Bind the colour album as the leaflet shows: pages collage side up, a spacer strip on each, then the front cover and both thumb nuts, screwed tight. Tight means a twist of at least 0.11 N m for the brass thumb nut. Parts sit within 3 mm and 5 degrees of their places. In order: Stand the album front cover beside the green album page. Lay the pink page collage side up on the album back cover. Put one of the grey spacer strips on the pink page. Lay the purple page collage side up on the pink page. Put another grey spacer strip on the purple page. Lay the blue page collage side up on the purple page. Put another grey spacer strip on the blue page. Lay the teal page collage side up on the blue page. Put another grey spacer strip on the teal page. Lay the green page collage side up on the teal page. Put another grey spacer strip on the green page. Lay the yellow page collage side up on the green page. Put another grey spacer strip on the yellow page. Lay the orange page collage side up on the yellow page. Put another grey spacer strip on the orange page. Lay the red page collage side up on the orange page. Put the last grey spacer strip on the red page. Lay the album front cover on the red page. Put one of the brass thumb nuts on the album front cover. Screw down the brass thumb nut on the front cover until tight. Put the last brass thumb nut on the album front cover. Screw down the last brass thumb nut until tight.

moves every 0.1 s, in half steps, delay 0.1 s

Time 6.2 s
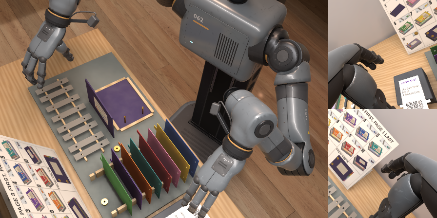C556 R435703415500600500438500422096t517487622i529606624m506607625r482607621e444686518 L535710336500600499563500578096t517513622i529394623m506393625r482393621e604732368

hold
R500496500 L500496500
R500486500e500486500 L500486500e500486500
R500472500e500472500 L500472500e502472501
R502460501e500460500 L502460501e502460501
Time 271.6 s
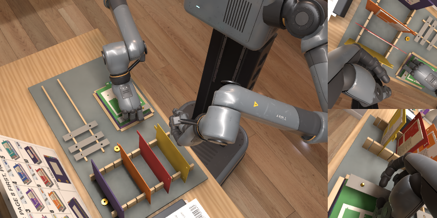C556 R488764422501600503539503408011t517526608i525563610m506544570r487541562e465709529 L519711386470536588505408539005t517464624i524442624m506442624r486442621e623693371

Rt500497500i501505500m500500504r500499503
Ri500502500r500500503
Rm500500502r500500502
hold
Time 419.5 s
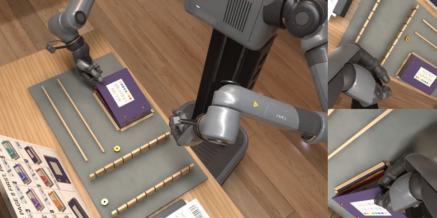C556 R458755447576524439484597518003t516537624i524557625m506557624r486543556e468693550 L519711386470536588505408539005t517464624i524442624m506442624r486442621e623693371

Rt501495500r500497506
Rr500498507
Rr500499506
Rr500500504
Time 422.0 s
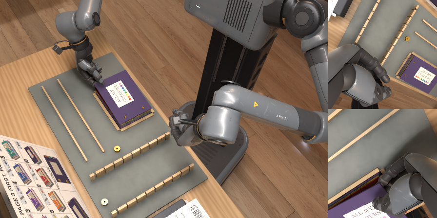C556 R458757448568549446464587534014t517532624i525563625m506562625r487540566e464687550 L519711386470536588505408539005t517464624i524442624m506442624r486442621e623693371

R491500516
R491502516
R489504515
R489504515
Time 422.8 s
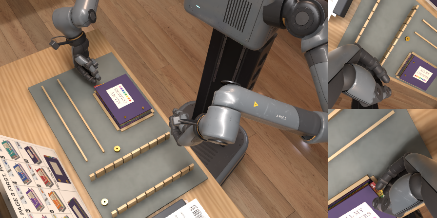C556 R454758454568550446464587534014t517532624i525563625m506562625r487540566e465684552 L519711386470536588505408539005t517464624i524442624m506442624r486442621e623693371

R488496516
R485488519e500478509
R487484518
R492486514
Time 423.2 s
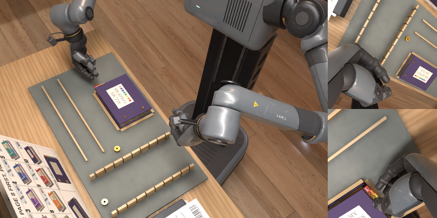C556 R451757458568550446463586534014t517532624i525563625m506562625r487540566e466680554 L519711386470536588505408539005t517464624i524442624m506442624r486442621e623693371

R496492507
hold
hold
hold
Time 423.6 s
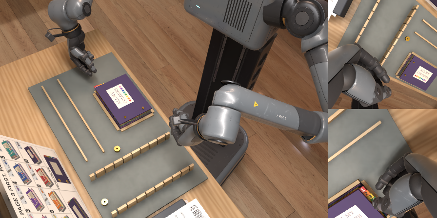C556 R450756460568550446463587534014t517532624i525563625m506562625r487540566e466679555 L519711386470536588505408539005t517464624i524442624m506442624r486442621e623693371

hold
Re483466493
Re469434485
Re465424476
Re471430474
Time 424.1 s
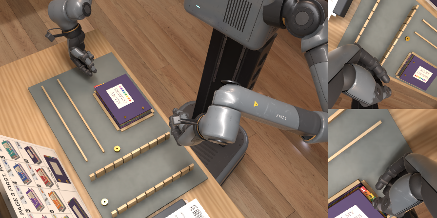C556 R450756460568550446463587534014t517532624i525563625m506562625r487540566e461669552 L519711386470536588505408539005t517464624i524442624m506442624r486442621e623693371

Re476442473
Re482450476
Re485460478
Re489468480
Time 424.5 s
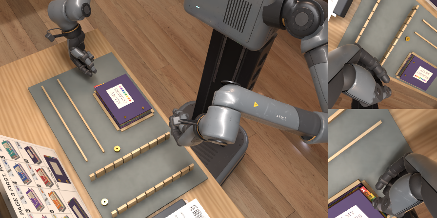C556 R450756460568550446463587534014t517532624i525563625m506562625r487540566e456658546 L519711386470536588505408539005t517464624i524442624m506442624r486442621e623693371

Re491474483
Re493476484
Re494480487
Re494484487
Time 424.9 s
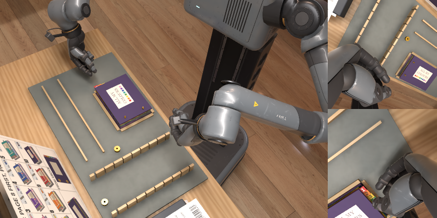C556 R450756460568550446463587534014t517532624i525563625m506562625r487540566e455653544 L519711386470536588505408539005t517464624i524442624m506442624r486442621e623693371

hold
Re496488491
hold
Re495486488
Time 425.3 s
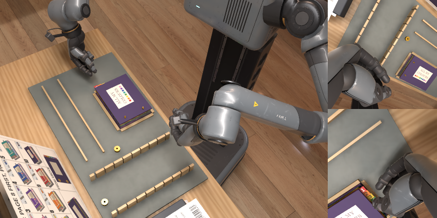C556 R450756460568550446464587534014t517532624i525563625m506562625r487540566e454651541 L519711386470536588505408539005t517464624i524442624m506442624r486442621e623693371

hold
Re496488491
hold
Re497488489
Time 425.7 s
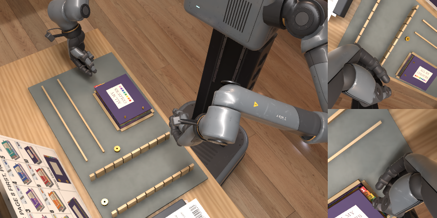C556 R450756460568550446463587534014t517532624i525563625m506562625r487540566e453648539 L519711386470536588505408539005t517464624i524442624m506442624r486442621e623693371

hold
Re496488491
hold
Re495488488
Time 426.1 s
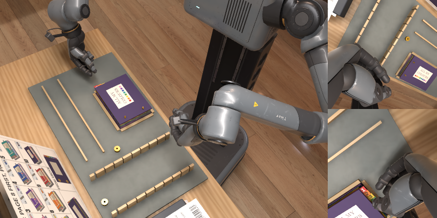C556 R450756460568550446464587534014t517532624i525563625m506562625r487540566e452646538 L519711386470536588505408539005t517464624i524442624m506442624r486442621e623693371

hold
R500498496500502500500t500495500i500504500m500505500e497490489
R503500495504506500500t500491500i501508500m500508500e497492489
R503494483509512500500
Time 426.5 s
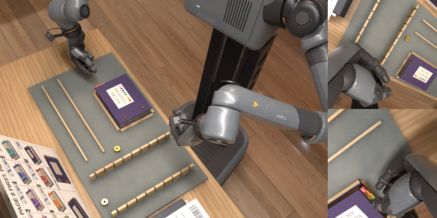C556 R450756459567550446464586535019t517529624i525565625m506565625r487540566e451644535 L519711386470536588505408539005t517464624i524442624m506442624r486442621e623693371

R508492477514518499500m500504500
R511490469517524498500
R512490467519528499500
R511490465519528499500
